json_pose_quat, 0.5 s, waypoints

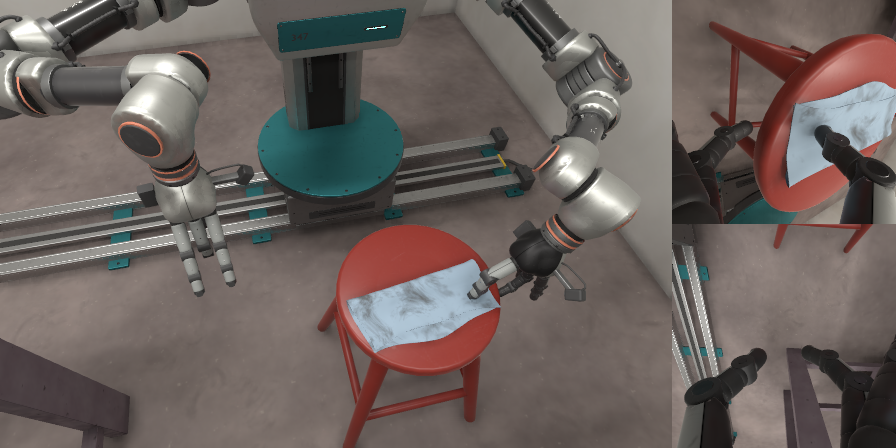R 510 -313 573, 0 -1 -100, 99 13 0, 35, tips 0 -27 145, 23 103 129, 0 25 147, -23 103 129. L 651 153 448, 6 -50 -87, 12 -86 50, 62, tips 0 41 145, 23 -103 129, 0 -39 147, -23 -103 129. Base. Camera 936 -194 1135, -58 13 -81, 22 98 0
{"right": {"position": [0.510, -0.313, 0.573], "rotation": [0.002, 0.659, 0.752, -0.004], "gripper": 0.035, "thumb": [0.000, -0.027, 0.145], "index": [0.023, 0.103, 0.129], "middle": [0.000, 0.025, 0.147], "ring": [-0.023, 0.103, 0.129]}, "left": {"position": [0.651, 0.153, 0.448], "rotation": [0.258, 0.964, 0.064, 0.014], "gripper": 0.062, "thumb": [0.000, 0.041, 0.145], "index": [0.023, -0.103, 0.129], "middle": [0.000, -0.039, 0.147], "ring": [-0.023, -0.103, 0.129]}, "base": [0.000, 0.000, 0.000]}

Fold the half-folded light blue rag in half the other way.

{"right": {"index": [0.023, 0.102, 0.130], "ring": [-0.023, 0.102, 0.130]}, "left": {"position": [0.649, 0.165, 0.438], "rotation": [0.296, 0.953, 0.062, 0.021], "gripper": 0.063, "middle": [0.000, -0.040, 0.146]}}
